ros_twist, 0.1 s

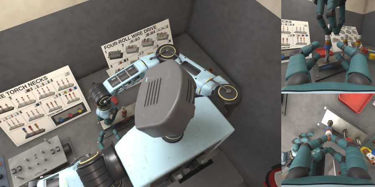R 337 117 176, 0 -1 -100, 49 -87 0, 3, tips 18 -7 130, 19 11 131, -19 4 130, -19 -5 130. L 290 151 120, 90 -38 22, -39 -92 0, 42, tips 19 29 131, 19 -30 132, -19 -29 131, -19 29 131. Base. Camera -88 165 1079, 45 -23 -86, -49 -87 -2

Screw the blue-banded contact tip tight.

right_twist: {linear: {x: -0.007, y: 0.013, z: -0.009}, angular: {x: 0.02, y: -0.05, z: -0.71}}
right_gripper: {position: 0.000}
right_thumb: {thumb_x: 0.000, thumb_y: 0.000, thumb_z: 0.000}
right_index: {index_x: 0.000, index_y: 0.000, index_z: 0.000}
right_middle: {middle_x: 0.000, middle_y: 0.000, middle_z: 0.000}
right_ring: {ring_x: 0.000, ring_y: 0.000, ring_z: 0.000}
left_twist: {linear: {x: 0.000, y: 0.000, z: 0.000}, angular: {x: 0.00, y: 0.00, z: 0.00}}
left_gripper: {position: 0.042}
left_thumb: {thumb_x: 0.000, thumb_y: 0.000, thumb_z: 0.000}
left_index: {index_x: 0.000, index_y: 0.000, index_z: 0.000}
left_middle: {middle_x: 0.000, middle_y: 0.000, middle_z: 0.000}
left_ring: {ring_x: 0.000, ring_y: 0.000, ring_z: 0.000}
cmd_vel: {linear: {x: 0.000, y: 0.000}, angular: {z: 0.00}}
